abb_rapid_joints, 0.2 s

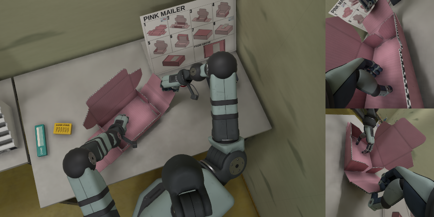R joints 135 25 -30 113 -50 -7 -73, 446 -300 893, 8 9 -99, 69 71 12, 4, tips 13 15 91, 16 26 70, 5 36 63, -9 33 56. L joints 117 -12 26 101 -1 16 -32, 460 -68 815, 0 0 -100, -65 76 0, 44, tips 13 -11 105, 17 -68 105, 3 -68 105, -10 -69 102. Torso joints 711. Base. Camera 75 55 2143, 24 -22 -95, -66 -75 0
T_ROB_R: MoveAbsJ [134.7,25.0,-30.2,113.0,-49.7,-7.1,-72.7], vmax, fine, tool0;
T_ROB_R: g_MoveTo 3.9;
T_ROB_R: Set_thumb [13.0,14.9,90.6];
T_ROB_R: Set_index [15.9,26.3,69.7];
T_ROB_R: Set_middle [5.3,36.5,62.7];
T_ROB_R: Set_ring [-8.6,33.4,55.6];
T_ROB_L: MoveAbsJ [117.2,-12.4,26.2,101.1,-0.7,15.8,-31.7], vmax, fine, tool0;
T_ROB_L: g_MoveTo 44.1;
T_ROB_L: Set_thumb [12.7,-11.3,104.9];
T_ROB_L: Set_index [17.2,-68.1,105.2];
T_ROB_L: Set_middle [3.2,-67.9,105.1];
T_ROB_L: Set_ring [-10.3,-68.6,102.0];
Set_torso [711.3];
Set_base [0.0,0.0,0.0];

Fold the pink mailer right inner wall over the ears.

T_ROB_R: MoveAbsJ [136.8,23.0,-29.9,115.1,-49.1,-6.6,-71.4], vmax, fine, tool0;
T_ROB_R: g_MoveTo 3.4;
T_ROB_R: Set_thumb [13.2,15.4,90.6];
T_ROB_R: Set_index [15.9,26.5,70.2];
T_ROB_R: Set_middle [5.3,36.9,62.3];
T_ROB_L: MoveAbsJ [115.1,-12.5,25.4,100.5,-1.4,17.5,-32.8], vmax, fine, tool0;
T_ROB_L: g_MoveTo 40.6;
T_ROB_L: Set_thumb [14.3,-16.0,105.3];
T_ROB_L: Set_index [17.1,-68.0,105.3];
T_ROB_L: Set_middle [2.5,-69.3,105.3];
T_ROB_L: Set_ring [-10.3,-68.4,102.4];
Set_torso [710.3];
Set_base [0.0,-0.1,0.0];
